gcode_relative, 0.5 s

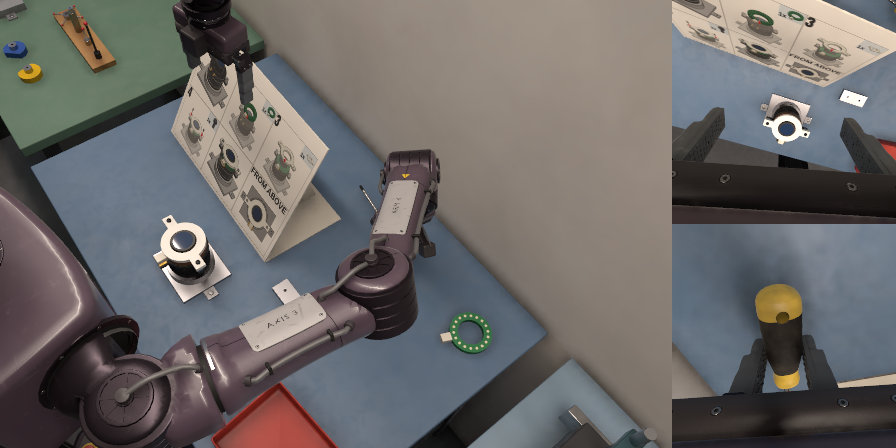R 642 -197 921, 8 18 -98, -92 40 0, 32. L 502 98 1264, 0 0 -100, 0 -100 0, 110. Base. Camera 73 -474 1937, 43 32 -85, 64 -77 4

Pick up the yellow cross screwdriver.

T1 G91 G1 X-11.7 Y-11.9 Z27.2 A-0.1 B-0.1 C6.1 S0.0
